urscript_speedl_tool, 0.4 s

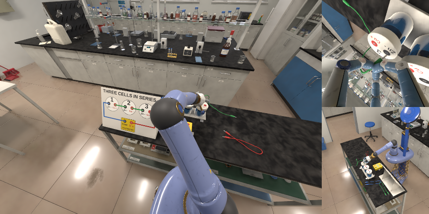R 304 549 581, 55 60 58, -82 28 49, 1, tips 0 -12 133, 1 1 127, -10 7 133. Base. Head 15 47. Camera 703, 0 73 68, 100 0 0

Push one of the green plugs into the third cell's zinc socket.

speedl(in_tool([-0.004, -0.004, 0.013, 0.00, 0.00, 0.00]), a=5)
rq_move(255)
set_thumb([0.000, 0.000, 0.000])
set_index([0.000, 0.000, 0.000])
set_middle([0.000, 0.000, 0.000])
set_base([0.000, 0.000, 0.000])
set_head([0.00, 0.00])
